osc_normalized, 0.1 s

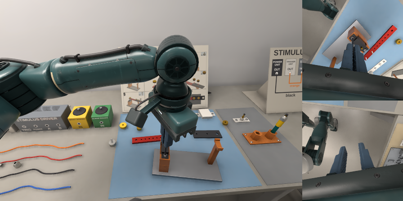R 179 -397 1080, -1 0 -100, 30 -95 0, 26. L 326 -69 1012, 0 0 -100, 93 38 0, 3. Base. Head -6 37. Camera 116 -9 1301, 79 -8 -61, -10 -100 0

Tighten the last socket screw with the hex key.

[0.000, 0.000, 0.000, 0.000, 0.000, 0.000, 0.52, 0.003, -0.001, 0.004, 0.001, 0.001, 0.286, 1.00, 0.000, 0.000, 0.000, 0.000, 0.000]
